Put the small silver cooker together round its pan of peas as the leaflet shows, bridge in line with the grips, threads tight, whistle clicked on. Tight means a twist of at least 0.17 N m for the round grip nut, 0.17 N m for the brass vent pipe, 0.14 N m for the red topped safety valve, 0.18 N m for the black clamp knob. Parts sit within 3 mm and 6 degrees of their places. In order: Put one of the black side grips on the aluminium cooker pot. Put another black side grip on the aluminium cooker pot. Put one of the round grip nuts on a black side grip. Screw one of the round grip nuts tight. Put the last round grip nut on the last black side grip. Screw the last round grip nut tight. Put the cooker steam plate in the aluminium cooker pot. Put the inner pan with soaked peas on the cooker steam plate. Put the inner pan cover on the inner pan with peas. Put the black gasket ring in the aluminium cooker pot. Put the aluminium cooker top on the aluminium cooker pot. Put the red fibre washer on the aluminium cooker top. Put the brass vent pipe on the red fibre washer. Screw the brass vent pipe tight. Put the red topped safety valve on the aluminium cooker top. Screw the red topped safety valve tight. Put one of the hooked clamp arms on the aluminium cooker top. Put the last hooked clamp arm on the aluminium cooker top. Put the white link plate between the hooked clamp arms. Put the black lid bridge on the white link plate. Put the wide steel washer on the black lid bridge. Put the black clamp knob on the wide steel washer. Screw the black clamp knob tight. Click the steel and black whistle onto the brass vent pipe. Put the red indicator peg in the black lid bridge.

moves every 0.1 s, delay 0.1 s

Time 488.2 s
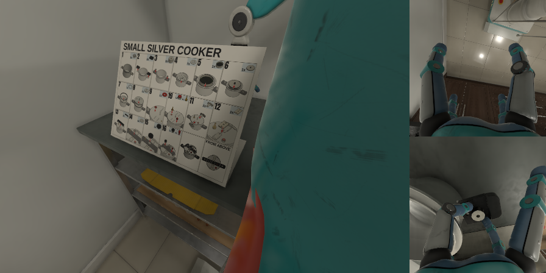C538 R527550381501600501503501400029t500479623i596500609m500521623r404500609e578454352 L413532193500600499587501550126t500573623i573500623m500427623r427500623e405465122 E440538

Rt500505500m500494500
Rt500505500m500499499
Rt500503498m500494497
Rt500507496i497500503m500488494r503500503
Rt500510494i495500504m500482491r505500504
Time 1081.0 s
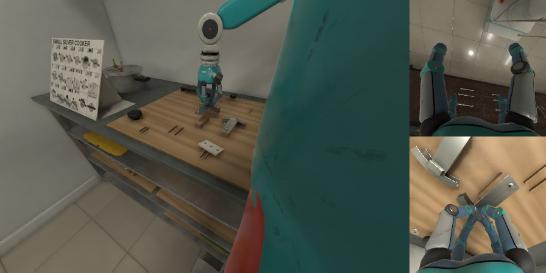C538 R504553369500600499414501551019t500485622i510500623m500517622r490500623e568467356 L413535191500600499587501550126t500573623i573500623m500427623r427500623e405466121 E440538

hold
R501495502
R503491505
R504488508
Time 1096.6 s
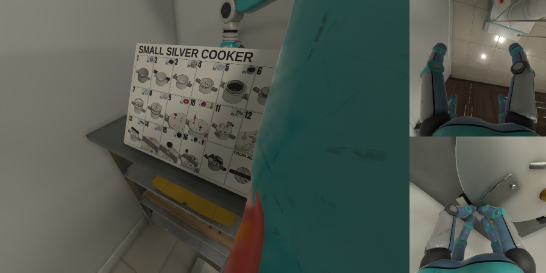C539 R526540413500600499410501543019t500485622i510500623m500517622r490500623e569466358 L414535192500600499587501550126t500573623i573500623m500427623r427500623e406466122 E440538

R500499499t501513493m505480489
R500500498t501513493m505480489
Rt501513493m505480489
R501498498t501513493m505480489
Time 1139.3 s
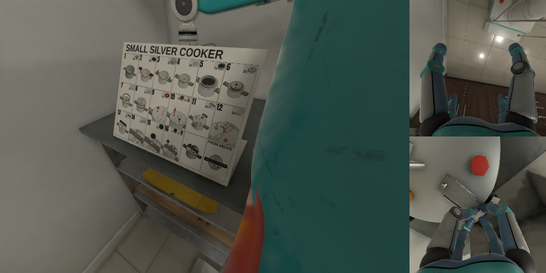C538 R488542373501600501457501410007t500491622i516500623m500511622r484500622e558475361 L413537193500600499587501550126t500573623i573500623m500427623r427500623e405467122 E440538

Rt499512493i481497490m498482489r519497489
Rt499512493i481497490m498482489r519497489
Rt499512493i481497490m498482489r519497490
Rt499512493i481497490m498482489r519497490
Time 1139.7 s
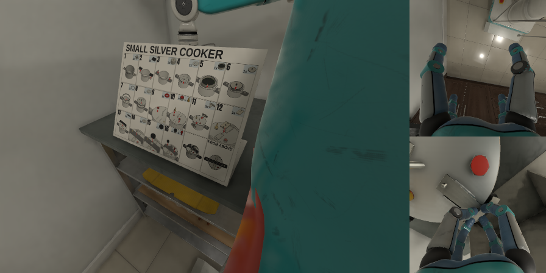C538 R488542373501600501457501410007t500491622i516500623m500511622r484500622e558475361 L413537193500600499587501550126t500573623i573500623m500427623r427500623e405467122 E440538

R501498501t499512493i481497490m498482489r519497490
R501498502t499512493i481497490m497482489r519497490
R501498502t499512493i481497490m497482489r519497489
R501498502t499512493i481497490m497482489r519497489
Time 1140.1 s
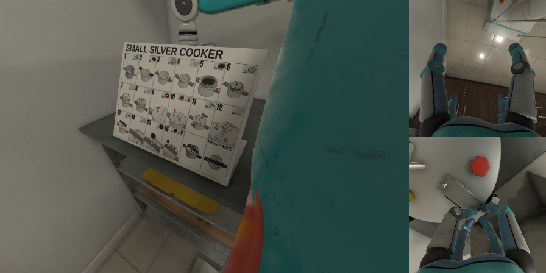C538 R488542373501600501457501410007t500491622i516500623m500511622r484500622e558475361 L413537193500600499587501550126t500573623i573500623m500427623r427500623e405467122 E440538

R501499502t499512493i481497490m497482489r519497489
R501499502t499512493i481497490m497482489r519497489
R501498501t499512493i481497490m497482489r519497490
R501498502t499512493i481497490m497482489r519497490
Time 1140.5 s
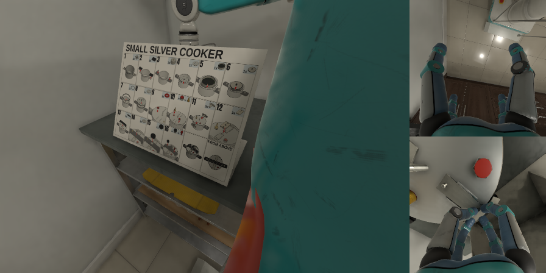C538 R488542374501600501457501410007t500491622i516500623m500511622r484500622e558475361 L413537193500600499587501550126t500573623i573500623m500427623r427500623e405467122 E440538

R502498502t499512493i481497490m497482489r519497490
R502498501t499512493i481497490m497482489r519497489
R501498501t499512493i481497490m497483489r520497489
Rt499512493i481497490m497483489r520497489
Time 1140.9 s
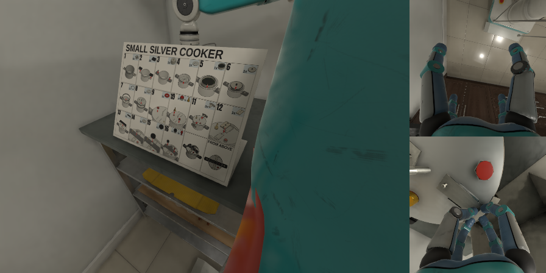C538 R489542375501600501457501410007t500491622i516500623m500511622r484500622e558475361 L413536193500600499587501550126t500573623i573500623m500427623r427500623e405467122 E440538

R501498501t499512493i481497490m497483489r519497489
Rt499512493i481497490m497483489r519497489
R502499501t499512493i481497490m497483489r520497489
Rt499512493i481497490m497483490r519497490
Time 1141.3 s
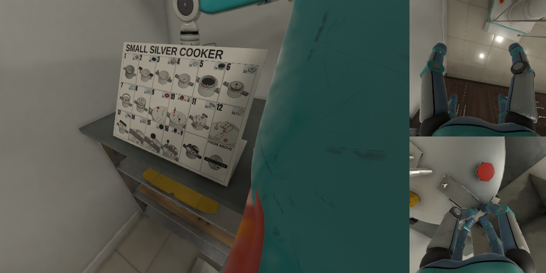C538 R489542375501600501457501410007t500491622i516500623m500511622r484500622e558475361 L413536193500600499587501550126t500573623i573500623m500427623r427500623e405467122 E440538

R501499501t499512493i481497490m497483490r519497490
R501498501t499512493i481497490m497483490r519497490
R501499500t499512493i481497490m497483490r519497490
Rt499512493i481497490m497483490r520497489
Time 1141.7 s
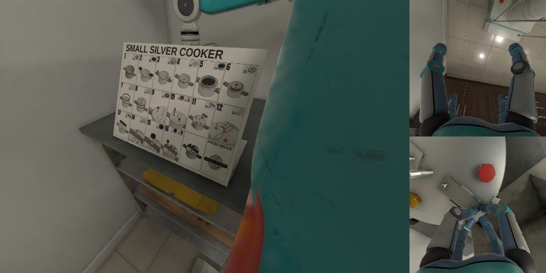C538 R489542376501600501457501410007t500491622i516500623m500511622r484500622e559475361 L413537193500600499587501550126t500573623i573500623m500427623r427500623e405467123 E440538

Rt499512493i481497490m497483490r520497489
Rt499512493i481497490m497483490r519497490
Rt499512493i481497490m497483490r519497490
Rt499512493i481497490m497483490r519497490
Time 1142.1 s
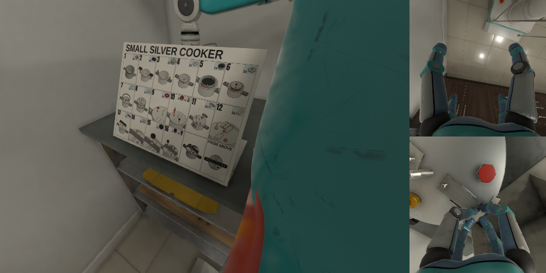C538 R489542376501600501457501410007t500491622i516500623m500511622r484500622e559475361 L413537193500600499587501550126t500573623i573500623m500427623r427500623e405467122 E440538

Rt499512493i481497490m497483490r520497489
Rt499512493i481497490m497483490r520497489
Rt499512493i481497490m497483490r519497490
Rt499512493i481497490m497483490r519497490
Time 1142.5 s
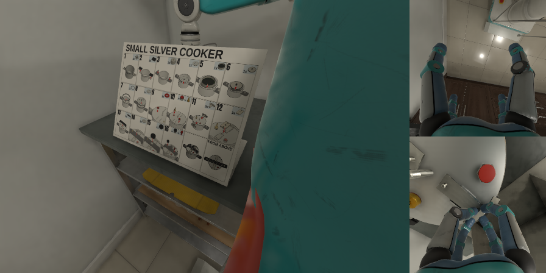C538 R489542376501600501457501410007t500491622i516500623m500511622r484500622e559475361 L413537193500600499587501550126t500573623i573500623m500427623r427500623e405467122 E440538

Rt499512493i481497490m497483490r519497490
Rt499512493i481497490m497483490r520497489
Rt499512493i481497490m497483490r520497489
Rt499512493i481497490m497483490r519497489
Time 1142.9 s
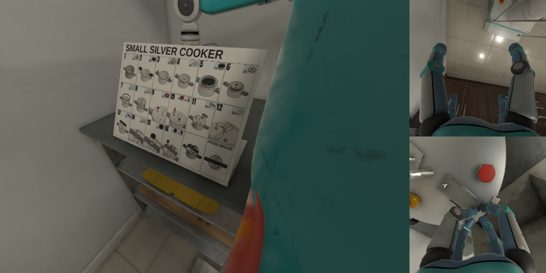C538 R489542376501600501457501410007t500491622i516500623m500511622r484500622e559475361 L413537193500600499587501550126t500573623i573500623m500427623r427500623e405467122 E440538

R501498500t499512493i481497490m497483490r519497490
Rt499512493i481497490m497483490r519497490
R501498501t499512493i481497490m497483490r519497489
Rt499512493i481497490m497483490r520497489
